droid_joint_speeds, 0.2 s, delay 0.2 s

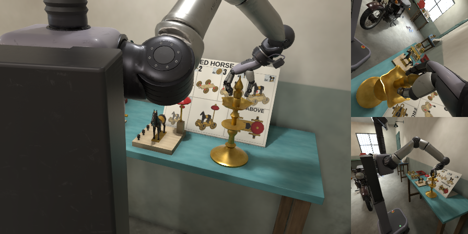R joints 131 14 -44 84 -126 83 33, 433 -359 242, 0 0 -100, 19 98 0, 35, tips 13 15 105, 18 63 106, 3 63 105, -10 64 102. Torso joints 838. Base. Camera -428 -206 566, 90 4 -44, 7 -100 4

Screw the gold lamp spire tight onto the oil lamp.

[-0.29, -0.38, 0.03, -0.32, -0.84, 0.26, -1.65, 0.56, 0.000, 0.000, 0.000, 0.000, 0.000, 0.000, 0.000, 0.000, 0.000, 0.000, 0.000, 0.000, -0.001, 0.000, 0.000, 0.00]
